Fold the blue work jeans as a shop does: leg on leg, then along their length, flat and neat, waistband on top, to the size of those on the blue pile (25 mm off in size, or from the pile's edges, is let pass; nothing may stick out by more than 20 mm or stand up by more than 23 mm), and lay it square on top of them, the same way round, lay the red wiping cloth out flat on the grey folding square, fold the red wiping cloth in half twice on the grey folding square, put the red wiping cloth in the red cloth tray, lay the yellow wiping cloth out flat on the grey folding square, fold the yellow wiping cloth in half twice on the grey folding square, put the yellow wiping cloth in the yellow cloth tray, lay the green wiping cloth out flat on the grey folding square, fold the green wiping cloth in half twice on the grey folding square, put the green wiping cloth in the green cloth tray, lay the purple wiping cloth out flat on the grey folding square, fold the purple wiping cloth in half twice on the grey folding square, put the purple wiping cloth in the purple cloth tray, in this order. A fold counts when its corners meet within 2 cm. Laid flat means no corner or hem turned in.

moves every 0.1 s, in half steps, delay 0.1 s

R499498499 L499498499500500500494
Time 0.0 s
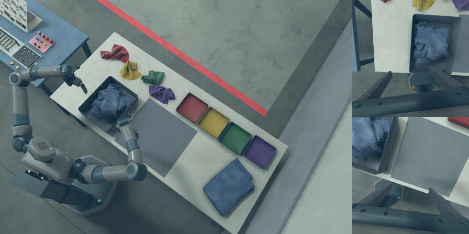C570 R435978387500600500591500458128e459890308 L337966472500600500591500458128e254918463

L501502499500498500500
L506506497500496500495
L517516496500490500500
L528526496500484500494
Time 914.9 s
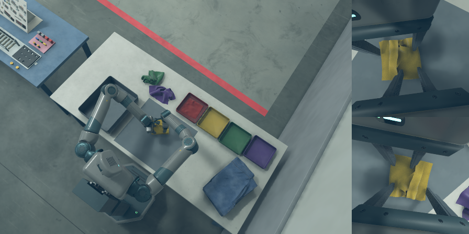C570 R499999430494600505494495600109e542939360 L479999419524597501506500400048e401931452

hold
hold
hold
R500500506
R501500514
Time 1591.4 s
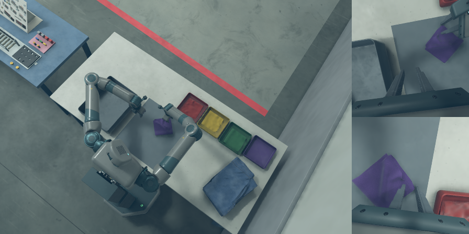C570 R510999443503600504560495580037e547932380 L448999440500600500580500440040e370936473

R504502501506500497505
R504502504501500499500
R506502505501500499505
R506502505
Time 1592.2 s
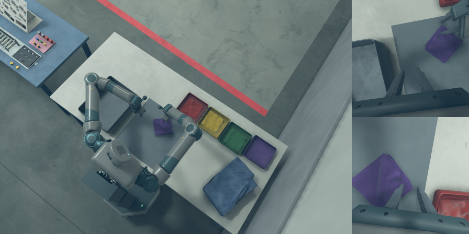C570 R511999444505600507559491580047e547930380 L448999440500600500580500440040e370936473

R501504499497500503496
R500506497493500505493
R500506494489500509500
R498508493485500511497
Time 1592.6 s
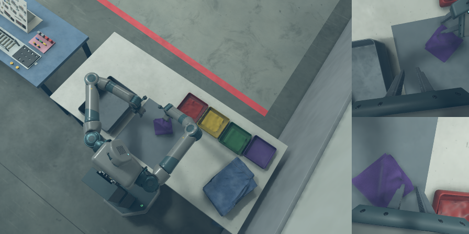C570 R511999444504600505560494580040e547931380 L448999440500600500580500440040e370936473

R498508493484500512500
R498508493485500511500
R498506493489500509500
R498506493493500505496
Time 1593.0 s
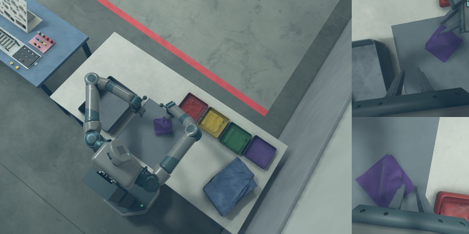C570 R510999443498600497560504580037e547935380 L448999440500600500580500440040e370936473

R498506493499500501500
R498504493501500499497
R498504493503500497500
R498504493506500497500
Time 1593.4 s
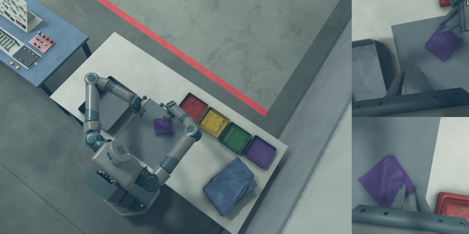C570 R510999443496600495560506580029e547937380 L448999440500600500580500440040e370936473

R500502494510500492500
R501500493515500489497
R501500493518500486500
R500498494519500485500e503484497
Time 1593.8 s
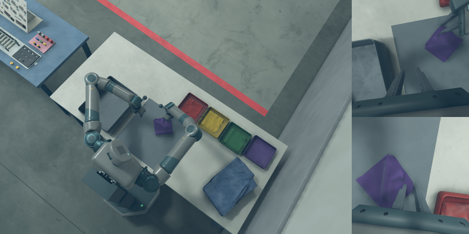C570 R510999443500600500560500580026e547934380 L448999440500600500580500440040e370936473

R500498494522500485500
R498500493522500485497
R498500493521500486500
R497500494515500489500e501502499
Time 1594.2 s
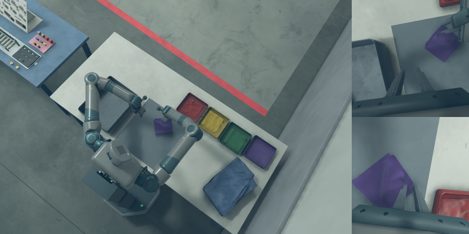C570 R510999442508599511559486579023e548930379 L448999440500600500580500440040e370935473

R498502496510500492500
hold
hold
R500504497503500500505
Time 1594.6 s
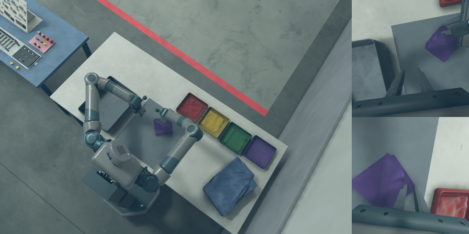C570 R509999442512598516558479579023e548930379 L448999440500600500580500440040e370936473

hold
hold
R500504494500500500497
hold
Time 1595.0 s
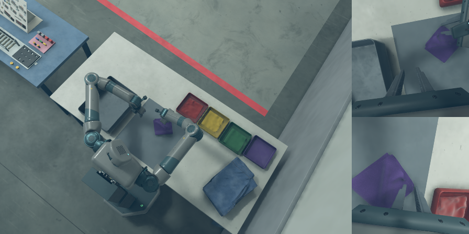C570 R509999442512598517558479578028e548930379 L448999440500600500580500440040e370936473

R501504496
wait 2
R503502497496500502500
R503500497493500505500
R503496497488502508500
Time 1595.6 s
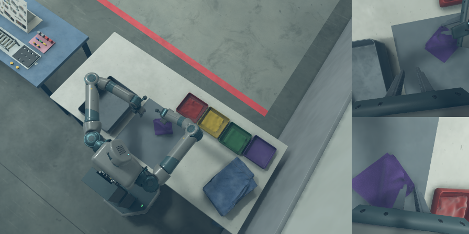C570 R509999442512598517558479579025e548930379 L448999440500600500580500440040e370936473

R501492496485500511500
R500490494484500512500
R498488493485500513500
R495486493486500512500
